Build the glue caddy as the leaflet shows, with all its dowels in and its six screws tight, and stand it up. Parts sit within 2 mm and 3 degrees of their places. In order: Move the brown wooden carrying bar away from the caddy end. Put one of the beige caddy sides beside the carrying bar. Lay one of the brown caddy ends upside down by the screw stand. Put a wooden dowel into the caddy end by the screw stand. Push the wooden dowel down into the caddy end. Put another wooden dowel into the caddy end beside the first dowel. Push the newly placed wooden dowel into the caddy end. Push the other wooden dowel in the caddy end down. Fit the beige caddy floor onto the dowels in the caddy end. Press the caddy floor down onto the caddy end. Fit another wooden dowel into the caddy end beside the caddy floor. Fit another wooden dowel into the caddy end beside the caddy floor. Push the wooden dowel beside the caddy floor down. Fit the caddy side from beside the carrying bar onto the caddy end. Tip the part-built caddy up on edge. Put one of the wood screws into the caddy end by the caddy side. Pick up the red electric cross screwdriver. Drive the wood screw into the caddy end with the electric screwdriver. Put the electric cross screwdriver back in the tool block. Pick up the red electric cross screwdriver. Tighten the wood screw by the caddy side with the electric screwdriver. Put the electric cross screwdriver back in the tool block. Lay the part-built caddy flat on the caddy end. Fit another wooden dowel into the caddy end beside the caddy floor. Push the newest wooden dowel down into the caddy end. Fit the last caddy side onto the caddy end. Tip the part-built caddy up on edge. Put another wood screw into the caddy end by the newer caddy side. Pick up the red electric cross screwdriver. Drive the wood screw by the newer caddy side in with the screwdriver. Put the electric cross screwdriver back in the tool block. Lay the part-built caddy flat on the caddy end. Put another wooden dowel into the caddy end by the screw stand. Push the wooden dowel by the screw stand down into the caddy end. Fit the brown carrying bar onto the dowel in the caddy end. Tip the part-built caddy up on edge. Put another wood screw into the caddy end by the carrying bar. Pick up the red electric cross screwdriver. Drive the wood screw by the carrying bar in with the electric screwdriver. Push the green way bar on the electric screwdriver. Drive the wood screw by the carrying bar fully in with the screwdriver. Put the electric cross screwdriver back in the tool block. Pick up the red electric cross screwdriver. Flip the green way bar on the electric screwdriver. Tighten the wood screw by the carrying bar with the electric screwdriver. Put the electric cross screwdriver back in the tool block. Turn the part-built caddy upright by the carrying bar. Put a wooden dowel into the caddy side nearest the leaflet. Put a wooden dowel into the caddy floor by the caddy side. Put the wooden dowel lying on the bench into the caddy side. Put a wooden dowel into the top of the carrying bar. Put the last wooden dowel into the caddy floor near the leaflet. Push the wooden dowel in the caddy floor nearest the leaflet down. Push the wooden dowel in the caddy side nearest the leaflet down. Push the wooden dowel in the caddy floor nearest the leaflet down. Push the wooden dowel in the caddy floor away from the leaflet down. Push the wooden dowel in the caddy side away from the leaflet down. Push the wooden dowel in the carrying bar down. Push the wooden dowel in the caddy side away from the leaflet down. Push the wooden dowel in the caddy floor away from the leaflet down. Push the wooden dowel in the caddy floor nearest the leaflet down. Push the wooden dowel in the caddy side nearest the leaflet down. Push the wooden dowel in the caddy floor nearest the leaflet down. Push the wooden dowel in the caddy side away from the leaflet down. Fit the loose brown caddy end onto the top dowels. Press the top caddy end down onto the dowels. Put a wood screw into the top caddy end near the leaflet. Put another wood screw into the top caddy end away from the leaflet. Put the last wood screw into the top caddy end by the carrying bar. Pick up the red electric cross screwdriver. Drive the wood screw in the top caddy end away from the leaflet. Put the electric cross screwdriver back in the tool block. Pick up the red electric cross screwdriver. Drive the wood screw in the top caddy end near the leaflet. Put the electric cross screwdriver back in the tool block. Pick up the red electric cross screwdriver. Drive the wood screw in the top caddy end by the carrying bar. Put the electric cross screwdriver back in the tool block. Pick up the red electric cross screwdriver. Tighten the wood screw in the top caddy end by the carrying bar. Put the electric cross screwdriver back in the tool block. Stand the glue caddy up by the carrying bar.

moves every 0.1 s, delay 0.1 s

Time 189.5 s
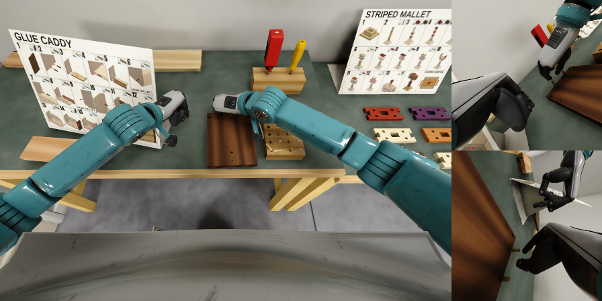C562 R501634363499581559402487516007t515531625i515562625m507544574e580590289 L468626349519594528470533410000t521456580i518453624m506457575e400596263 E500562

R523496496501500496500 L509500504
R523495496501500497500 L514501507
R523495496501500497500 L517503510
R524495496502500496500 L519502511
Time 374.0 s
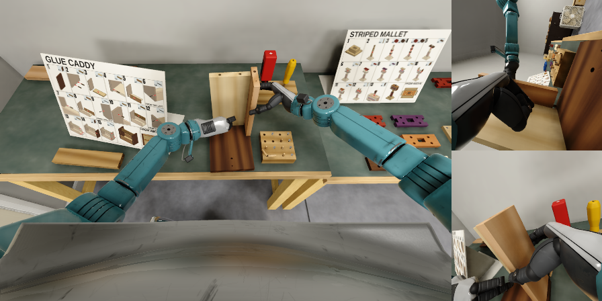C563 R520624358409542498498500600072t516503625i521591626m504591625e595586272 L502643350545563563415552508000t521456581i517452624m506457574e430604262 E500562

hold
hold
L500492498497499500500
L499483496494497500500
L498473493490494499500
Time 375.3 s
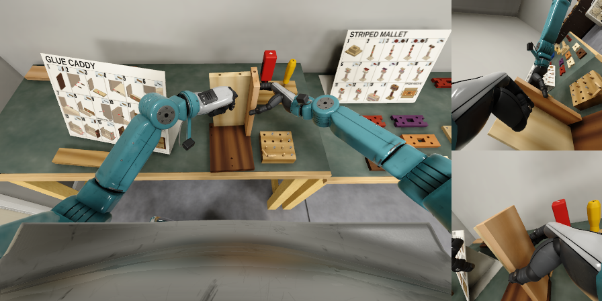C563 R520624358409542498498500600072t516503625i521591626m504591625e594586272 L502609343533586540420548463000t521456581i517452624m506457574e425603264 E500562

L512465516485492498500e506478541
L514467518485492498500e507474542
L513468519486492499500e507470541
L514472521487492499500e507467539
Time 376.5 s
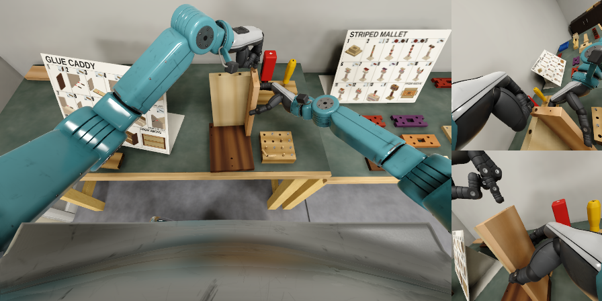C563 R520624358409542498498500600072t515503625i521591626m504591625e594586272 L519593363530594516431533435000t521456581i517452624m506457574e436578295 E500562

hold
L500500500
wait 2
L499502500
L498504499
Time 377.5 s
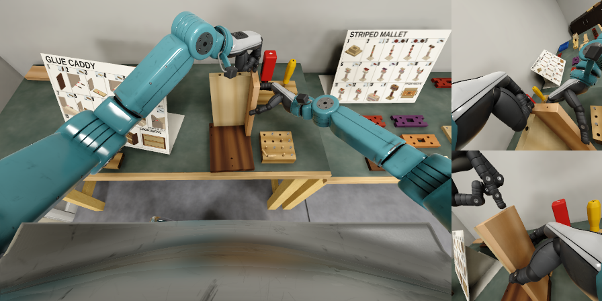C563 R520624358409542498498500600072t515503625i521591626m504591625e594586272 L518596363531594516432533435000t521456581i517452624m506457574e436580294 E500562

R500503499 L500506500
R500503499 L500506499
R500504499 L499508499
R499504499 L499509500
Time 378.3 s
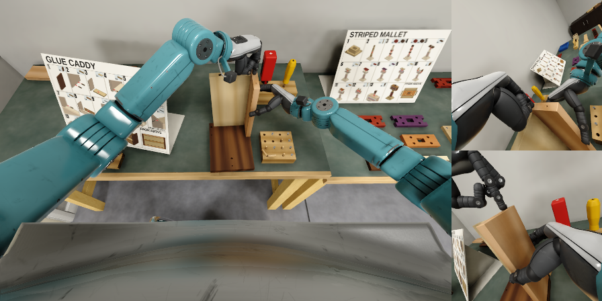C563 R520626358409542498498500600072t514503625i521591626m503591625e593587272 L519598363532593516432535435000t521456581i517453624m506457574e435581293 E500562

L498515501
R500504499 L498516500
hold
L498515501
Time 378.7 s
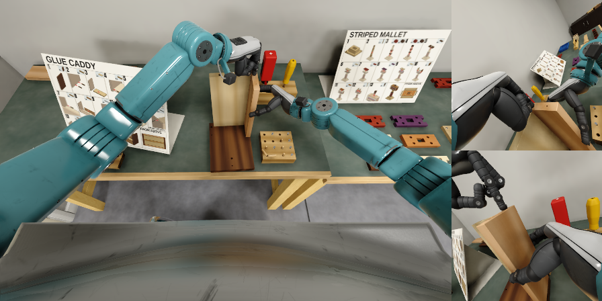C563 R521627358409542498498499600072t514504625i521591626m503592625e593588272 L519598363532593517432535436000t521456581i517452625m506457574e435582293 E500562

L498515501
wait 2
R500505499 L498517501
R500507499 L498519502
R500509499 L497521501
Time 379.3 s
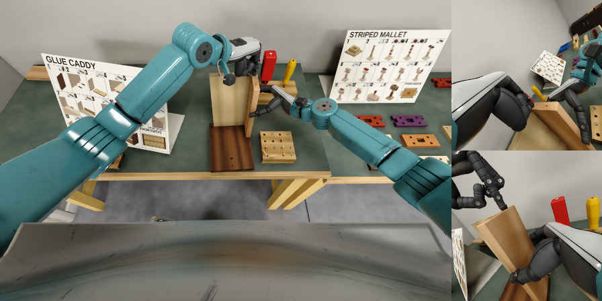C563 R521627358409542498498499600072t515504625i521591626m504592625e593588272 L519599363533593517432536436000t521456581i517452625m506457574e435582293 E500562

R501510500 L497522501i499500500
R501511500 L498522501
R501511499 L498522501
R502511499 L498522501
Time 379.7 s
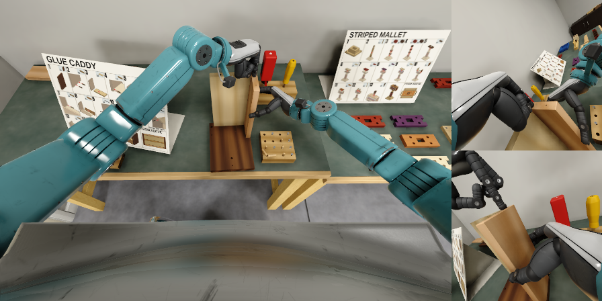C562 R521628361409542497496499600072t516504625i522591626m504592625e593589276 L519599366533593518433536435000t521456581i517451625m506457574e437582294 E500562

R501511499 Li500502499
R501511499
hold
Li500501500
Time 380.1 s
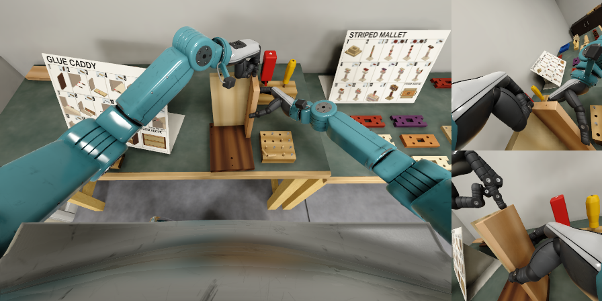C562 R521628361409541497496498600072t517504625i522591626m504592625e593589276 L519599366533593519434537435000t521456581i517450625m506457574e437582294 E500562

Rt499549489m500481498 L498523501i499500500
R501510499 L498522501i500501499
R500508499 L498520502i500504498
R499506499 L498517502i500502499
R499504499 L498513502i501505498
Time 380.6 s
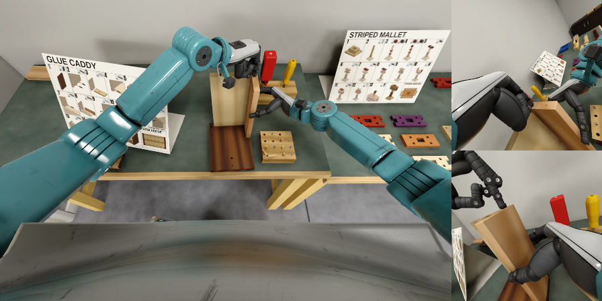C562 R521628361409541497496499600072t517504625i522591626m505592625e593589276 L519599366533593518434537435000t521456581i517450625m506457574e436582294 E500562

R499502499 L498510502
R499501499 L499506503i501505498
R500501499 L499503503i500505498
R500501499 L500499502i500505498
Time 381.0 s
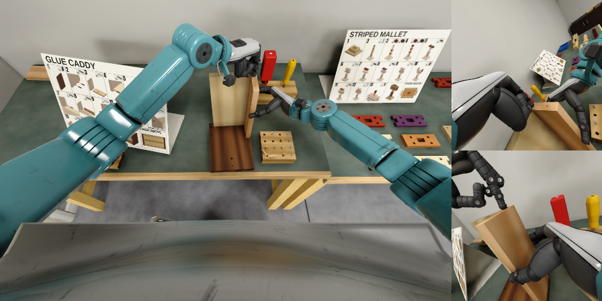C563 R520628358409542498498500600072t515504625i521591626m504592625e592589272 L519599363532593516432534435000t521456581i517452624m506457574e435581293 E500562

L500496502i500501500
L501492501i500503499
L501491500i500499501
L500490500i500498501
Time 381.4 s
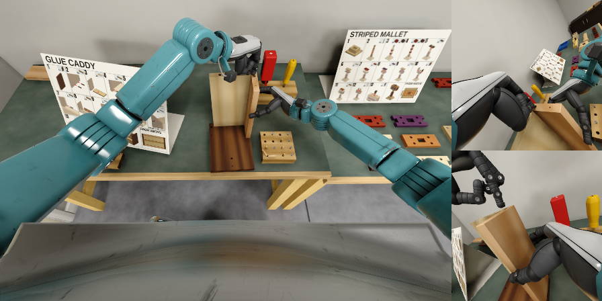C563 R520628357409542498498500600072t515504625i521591626m504592625e593588271 L519598363531594515432533435000t521456581i518455623m506457574e436580293 E500562

L500490501i499497501
L500490501
L500491500
L500494500i500501500
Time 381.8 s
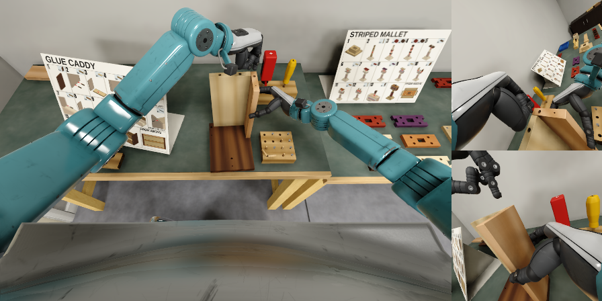C563 R520628357409542498498500600072t515504625i521591626m504592625e592588271 L519593363531594516432533435000t521456581i517453624m506457574e436578295 E500562

hold
Li500500501
hold
L499501499
L495499495
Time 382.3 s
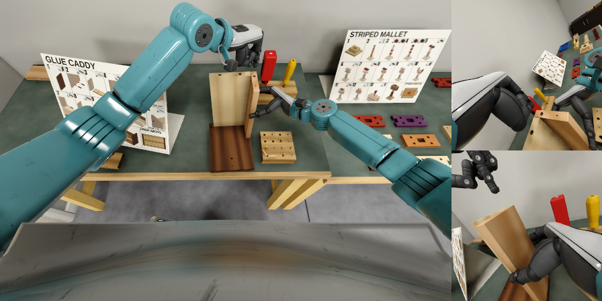C563 R520628357409542498498500600072t515504625i521591626m504592625e592588271 L519592363531594516432533435000t521456580i517453624m506457574e436578295 E500562

L489497490
L481494484
L476493480
L475494478
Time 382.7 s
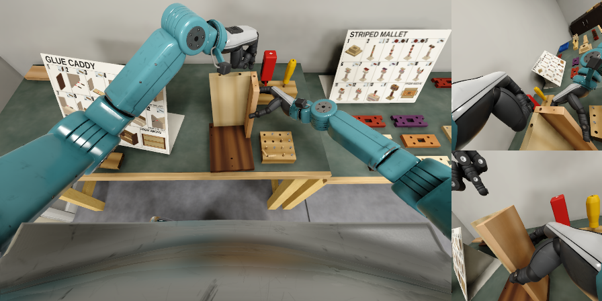C563 R520628357409542498498500600072t515504625i521591626m504592625e592588271 L514590359531594516432533435000t521456580i517453624m506457574e431580293 E500562

L477498478500501499500
R500502497 L479504477502501498500
R499502495 L481509475503501496500
R499501492 L482511474503502495500
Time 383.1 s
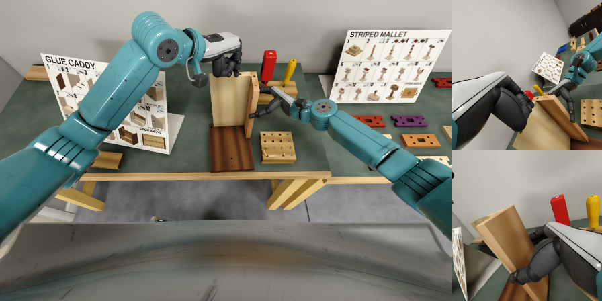C563 R520628357409542498498500600072t515504625i521591626m504592625e593589271 L503590348533593518432537436000t521456580i517453624m506457574e417587284 E500562

R498501490 L482512474504502495500
R498502489 L483513473504501495500
R498502489 L483514473504501495500
R498501489 L482515473503502495500
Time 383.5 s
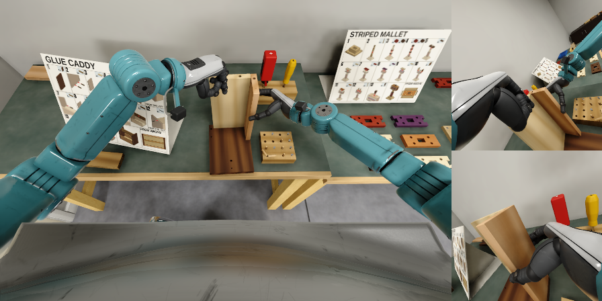C563 R520628354409542499498500600072t514504625i521591626m504592625e594589269 L496594339540589522434544440000t521456580i517453624m506457574e408592274 E500562

R497501488500498500500 L481515474503502495500
R497501489 L481514475504501495500
R496501489 L481513475504501495500
R496501489 L481513474504501495500
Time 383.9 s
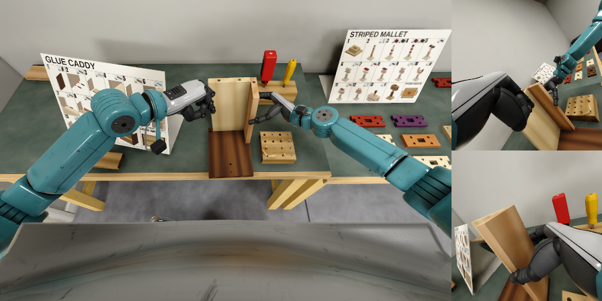C563 R520628351409542498498500600072t514504625i521591626m504592625e597588267 L488600328547585526436552444000t521456580i517453624m506457574e397594259 E500562

R497501489 L482514474504502495500
R497501489 L482514474504502495500
R497501489500498500500t503549489i499465496m501480497e505497498 L482513476503501495500
R498501491e504497499 L483513475503501495500
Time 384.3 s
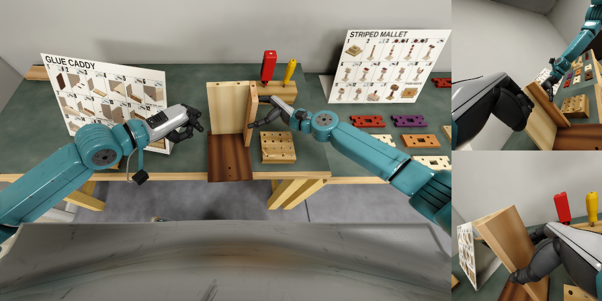C563 R518628346409542498497500600072t514504625i521591626m504592625e599588265 L479607316554578530440561449000t521456580i517453624m506457574e382586242 E500562

R499501493e502499498 L484514474504502495500
R499501494e502501497 L483515475504502495500
R498500494 L481515477504501496500
L483512481503501496500
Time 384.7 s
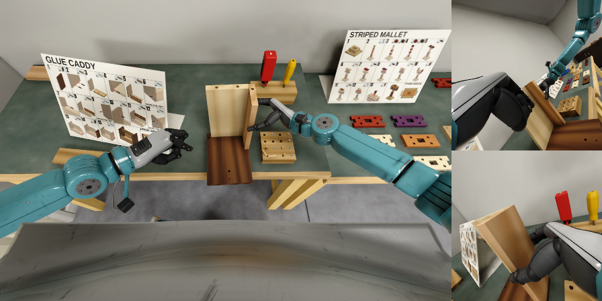C562 R517630353409542495494500600072t514504625i521591626m504592625e601589275 L472614313559572535445568452000t521456580i517453624m506457574e373574246 E500562

L488509485503501496500
L492507490
L494505493501501499500
L497502496
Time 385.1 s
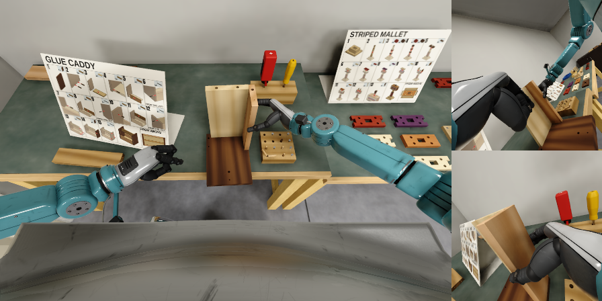C563 R518628344409542497497500600072t514504625i521591626m504592625e601587264 L467616300564568535446572457000t521456580i517453624m506457574e369567241 E500562

hold
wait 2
R498500498
R497500498500498500500
R495500498
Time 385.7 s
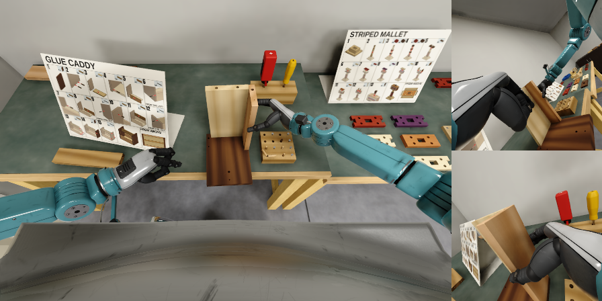C563 R518628344409542497497500600072t514504625i521591626m504592625e600587264 L466616299564568535446573457000t521456580i517453624m506457574e368567241 E500562

R495500498500498500500t504549489
R495501498500497500500
R496501499
hold
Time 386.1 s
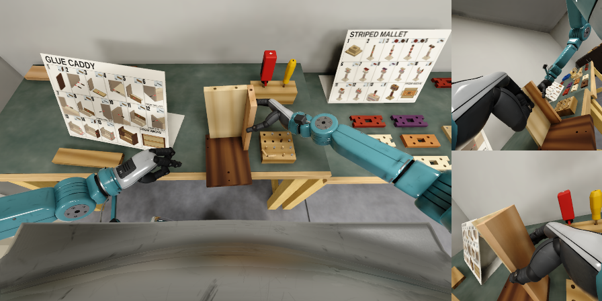C563 R517628344410542495494500600072t515504625i521591626m504592625e600587265 L466616299564568535446573457000t521456580i517453624m506457574e368567241 E500562

R499501499
hold
hold
R499501499499500500500
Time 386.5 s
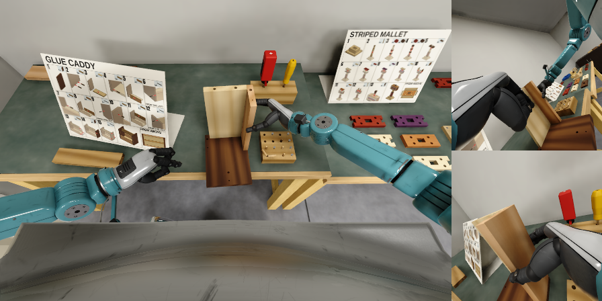C563 R517628344410542495494499600072t515504625i521591626m505592625e599588265 L466616299564568535446573457000t521456580i517453624m506457574e368567241 E500562

R499500499499501500500
R499500499500502500500
R499500499500502500500
hold
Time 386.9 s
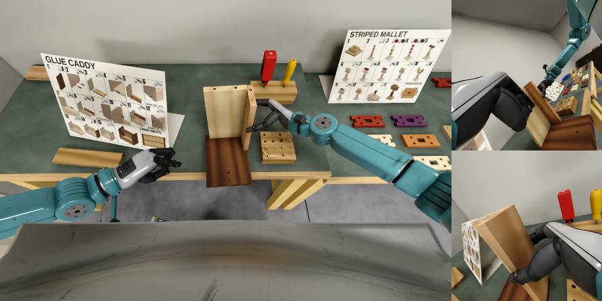C563 R517628344409542497496500600072t515504625i521591626m505592625e600587265 L466616299564568535446573457000t521456580i517453624m506457574e368567241 E500562

hold
R499501499t503538494i499473498m500485498
Rt501513500i499491500m500495500
Rt500499500i500501500m500501500
Rt500499500i500501500m500501500
Rt500499500i500501500m500501500
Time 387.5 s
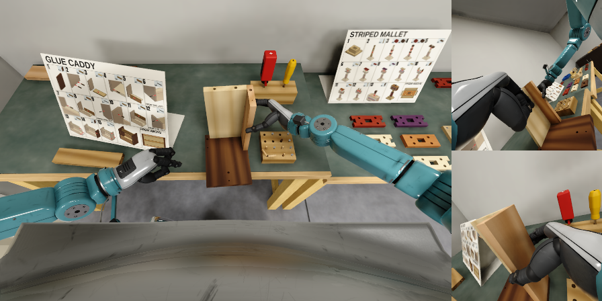C563 R517628343409542497496500600076t515502625i522593626m505594625e600587265 L466616299564568535446573457000t521456580i517453624m506457574e369567241 E500562

Rt500498500i500501500m500502500
Rt500493500i500505500m500505500
Rt500489499i500511499m500511500
Rt500489498i500510498m499511500
Rm499506500
